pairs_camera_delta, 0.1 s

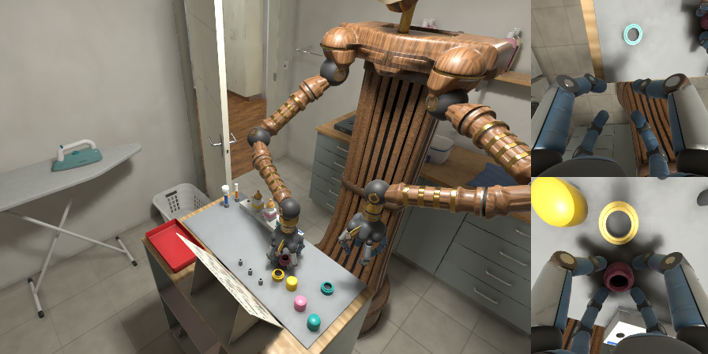R 85 352 1295, -2 82 57, -38 -54 75, 65, tips 0 -42 179, 42 0 179, 0 42 179, -42 0 179. L 356 281 1123, -2 82 57, -99 -8 8, 65, tips 0 42 179, 42 0 179, 0 -42 179, -42 0 179. Base. Camera 1058, 2 -82 -57

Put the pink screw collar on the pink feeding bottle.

R: position x=+0 y=+0 z=+0 grip=-14 thumb thumb_x=+0 thumb_y=+10 thumb_z=+0 index index_x=-9 index_y=+0 index_z=+0 middle middle_x=+0 middle_y=-9 middle_z=+0 ring ring_x=+9 ring_y=+0 ring_z=+0 | L: position x=+0 y=+0 z=+0 grip=+1 thumb thumb_x=+0 thumb_y=-1 thumb_z=+0 index index_x=+0 index_y=+0 index_z=+0 middle middle_x=+0 middle_y=+0 middle_z=+0 ring ring_x=+1 ring_y=+0 ring_z=+0 | base forward=+0 left=+0 turn_left=+0.0
